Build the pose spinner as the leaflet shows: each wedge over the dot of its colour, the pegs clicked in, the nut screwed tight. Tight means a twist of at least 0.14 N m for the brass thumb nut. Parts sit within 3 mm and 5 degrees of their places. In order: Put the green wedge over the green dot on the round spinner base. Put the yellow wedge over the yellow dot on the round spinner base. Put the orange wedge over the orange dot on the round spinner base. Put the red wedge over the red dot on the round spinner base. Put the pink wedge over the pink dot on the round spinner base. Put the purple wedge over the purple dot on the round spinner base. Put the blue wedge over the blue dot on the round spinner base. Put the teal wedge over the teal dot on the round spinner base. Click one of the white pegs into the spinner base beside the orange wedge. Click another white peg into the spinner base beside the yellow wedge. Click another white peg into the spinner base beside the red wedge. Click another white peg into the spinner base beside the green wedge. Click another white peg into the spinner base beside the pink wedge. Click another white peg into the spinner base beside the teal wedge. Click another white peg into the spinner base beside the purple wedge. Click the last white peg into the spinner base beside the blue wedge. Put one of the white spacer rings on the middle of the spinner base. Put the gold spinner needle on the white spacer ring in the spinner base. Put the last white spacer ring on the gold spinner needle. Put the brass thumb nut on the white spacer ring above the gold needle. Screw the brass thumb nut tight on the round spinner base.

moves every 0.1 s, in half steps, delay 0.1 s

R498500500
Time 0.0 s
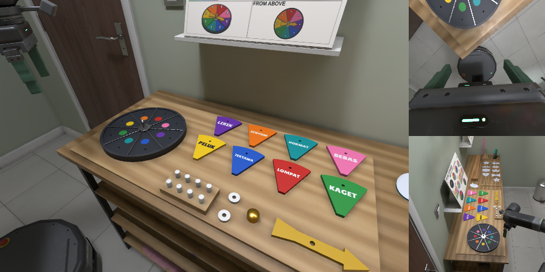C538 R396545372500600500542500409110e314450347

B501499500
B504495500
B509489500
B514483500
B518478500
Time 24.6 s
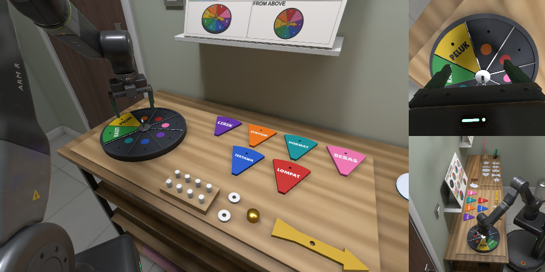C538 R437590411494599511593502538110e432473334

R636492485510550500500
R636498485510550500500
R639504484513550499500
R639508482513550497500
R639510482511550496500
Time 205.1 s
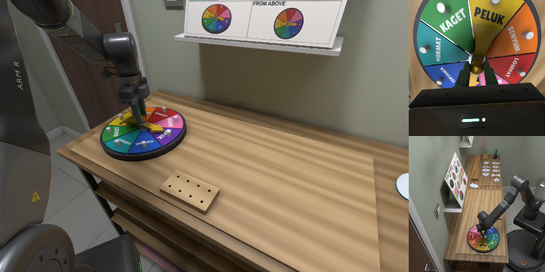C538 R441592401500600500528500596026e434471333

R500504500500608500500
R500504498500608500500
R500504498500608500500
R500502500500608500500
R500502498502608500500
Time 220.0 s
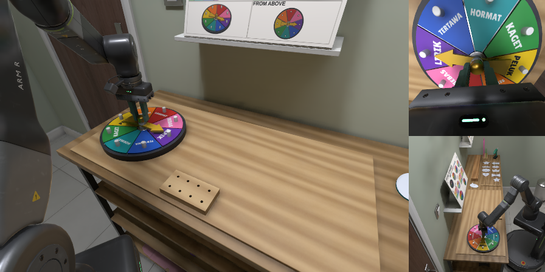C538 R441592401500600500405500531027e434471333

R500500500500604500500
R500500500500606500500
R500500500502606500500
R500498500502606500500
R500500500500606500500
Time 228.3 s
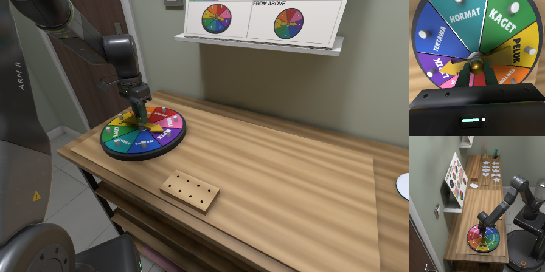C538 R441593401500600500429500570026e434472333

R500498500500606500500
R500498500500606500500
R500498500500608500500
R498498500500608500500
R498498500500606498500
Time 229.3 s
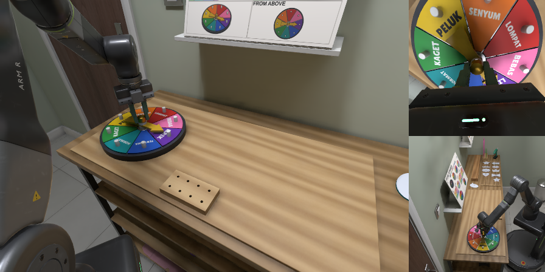C538 R440593402500600500592500539026e434472333

R500496500500606500500
R500496500500608500500
R500496500500608498500
R500496500500606498500
R500496500502606498500
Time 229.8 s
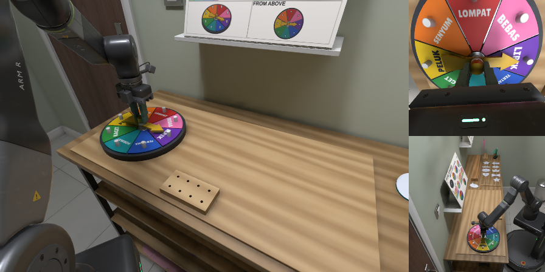C538 R440593402500600499584499445026e434472333

R500496500502606500500
R500496500500606500500
R500496500500606500500
R500496500502606500500
R500496500500608500500
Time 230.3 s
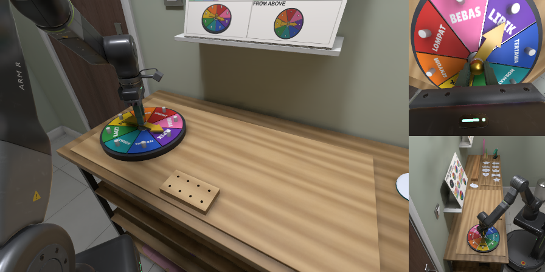C538 R441593402500600499502499400026e434472333

R500496500500608500500
R500496500502606498500
R500496500502602500500
R500496500500578500500
R500496500500550500500
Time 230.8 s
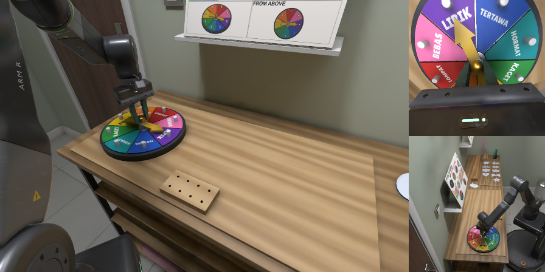C538 R441593402500600499418499442026e434472333

R500496500502524500500
hold
hold
R500496500500500500515
R500496500500500500510
hold
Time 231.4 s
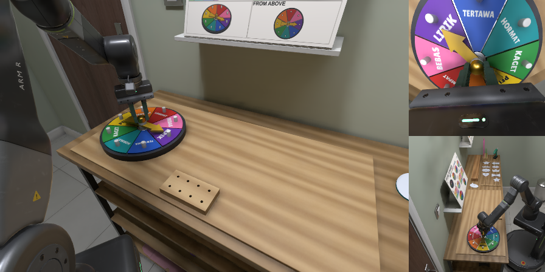C538 R441593402500600499407499463026e434472333

hold
R501500496500496500500
R501500496500484500500
R500500498500466500500
R500498498500438500500
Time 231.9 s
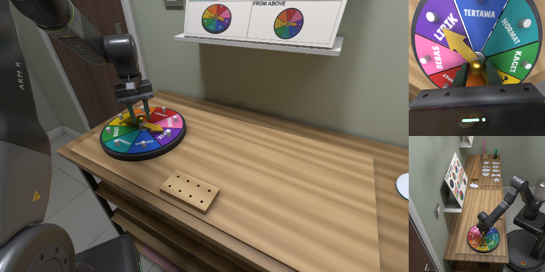C538 R441593402500600499409500459036e434472333

R500498498500412500500
R500498498500400500500
R500500498500398500500
R500500498500398500500
R500500498500398500500
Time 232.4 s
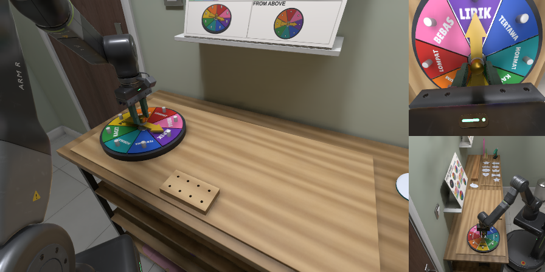C538 R441593402500600499463500407036e434472333

R500498498500398500500
R500498498500398500500
R500498498500398502500
R500500498500398502500
R500500498500398500500
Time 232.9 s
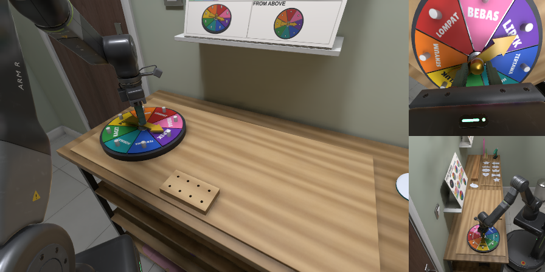C538 R440593402500600500553499415036e434472333

R500500498500398500500
R500498498500398500500
R500498498500398500500
R500498498500398500500
R500498498500398500500
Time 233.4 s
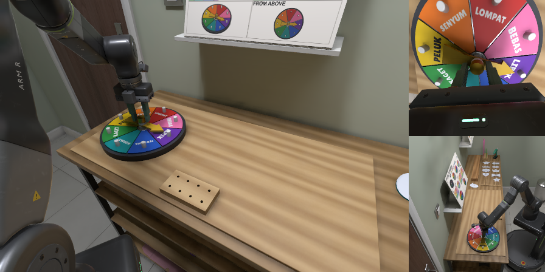C538 R440593402500600500600500493036e434472333

R500498498500398500500
R500498498500402500500
R500498498500424500500
R500498500500450500463
R500500500500474500500
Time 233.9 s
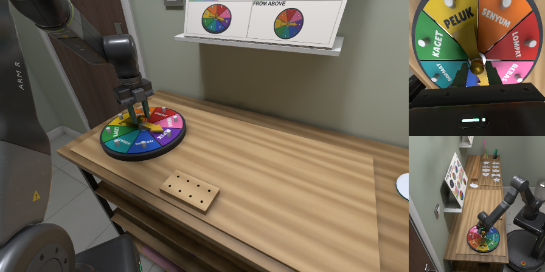C538 R440593401500600500570500571036e434472333

R498500498
hold
R500498498500504500500
R500498498500516500500
R498498498500534500500
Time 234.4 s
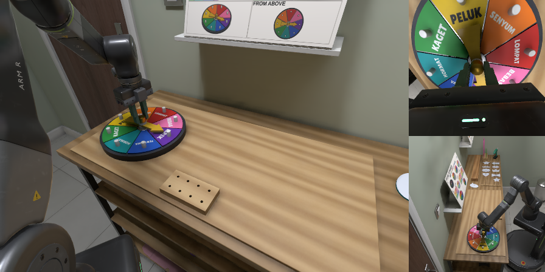C538 R440593402500600500562500579027e434472333

R498498498500564500500
R498500498500588500500
R498500498500600500500
R499500496500602500500
R499498496500602500500
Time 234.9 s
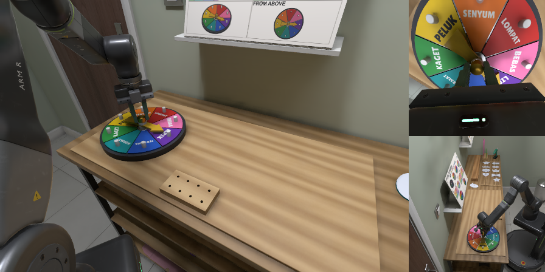C538 R440593402500600500596500529027e434472333

R499498496500602500500
R499498496500602500500
R499498496500602500500
R499498496500602500500
R499498496500604500500
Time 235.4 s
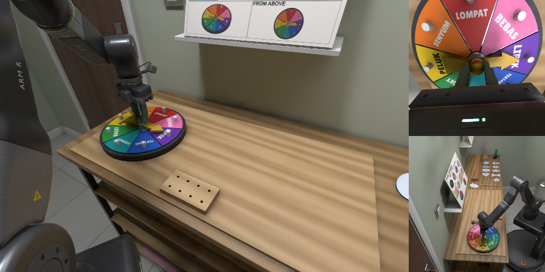C538 R441593402500600500581500441027e434472333

R499498496500604500500
R497498495500598500500
R498498498500578500500
R500500498500552500500
R500500498500526500500
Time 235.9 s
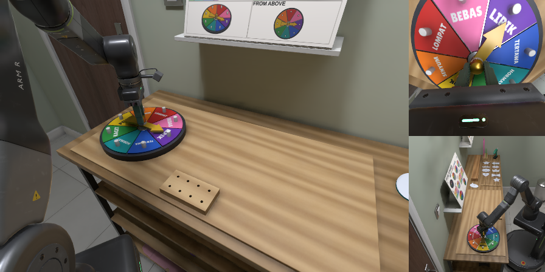C538 R440593402500600500508500400027e434472333

R500500498500512500500
hold
hold
R501500496500502500515
R501500496500502500513
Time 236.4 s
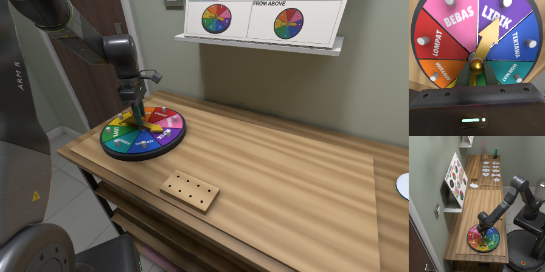C538 R440593402500600500498500400026e434472333

hold
hold
R500496500
R500488500
R500476498
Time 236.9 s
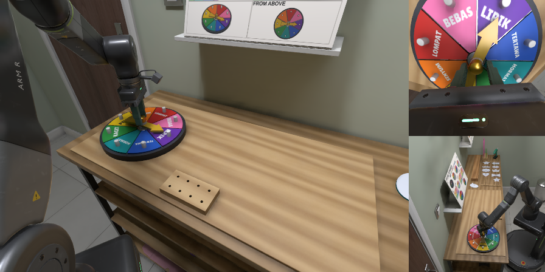C538 R440593402500600500497500400039e434472333

R500454498
R500434498500500500540
R500420498500500500540
R500422498500500500540
R500438500500500500540
